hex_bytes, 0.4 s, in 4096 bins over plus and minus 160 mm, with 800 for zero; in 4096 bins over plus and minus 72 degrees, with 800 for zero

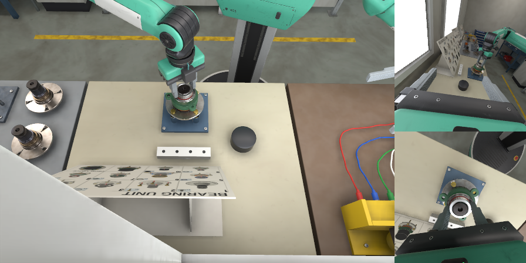R -36 584 442, 1 100 1, 85 -1 53, 49. L 373 410 281, -97 24 -7, -8 -3 100, 110. Camera 717, 0 89 46, 100 0 0

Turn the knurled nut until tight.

7FB7FE7FD805800CF6A6C800800800800800800000
